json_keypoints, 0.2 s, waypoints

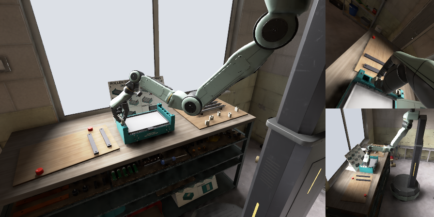R 539 471 139, 2 -4 -100, 8 100 -4, 0, tips 20 43 148, 22 66 150, 8 54 76, -13 51 67. Base. Camera -350 574 633, 83 -34 -44, -38 -92 -1
{"arm": {"points": [537.5, 475.2, 258.5, 538.6, 460.6, 139.0, 540.3, 480.5, 138.2], "thumb": [19.6, 42.9, 147.8], "index": [21.9, 65.9, 149.9], "middle": [8.3, 53.7, 75.6], "ring": [-13.5, 51.0, 67.4]}, "base": [0.0, 0.0, 0.000]}

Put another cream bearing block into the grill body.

{"arm": {"points": [536.9, 477.2, 257.5, 538.1, 460.9, 138.2, 539.9, 480.8, 137.2], "thumb": [20.4, 49.6, 146.4], "index": [22.9, 59.2, 146.8], "middle": [8.3, 53.7, 76.3], "ring": [-13.4, 51.0, 67.3]}}
